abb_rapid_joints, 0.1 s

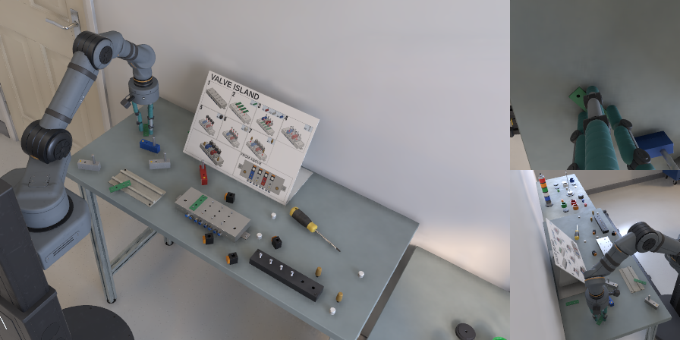R joints -38 33 45 86 -16 58 -51, 609 134 874, 0 0 -100, 65 -76 0, 30. Torso joints 736. Base. Camera -436 -911 2087, 63 35 -69, 55 -83 7
MoveAbsJ [-38.4,33.4,44.7,85.6,-15.5,58.0,-51.3], vmax, fine, tool0;
g_MoveTo 30.5;
Set_torso [736.4];
Set_base [0.0,0.0,0.0];

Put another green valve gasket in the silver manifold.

MoveAbsJ [-37.9,33.0,42.8,85.8,-16.1,60.0,-52.0], vmax, fine, tool0;
g_MoveTo 24.7;
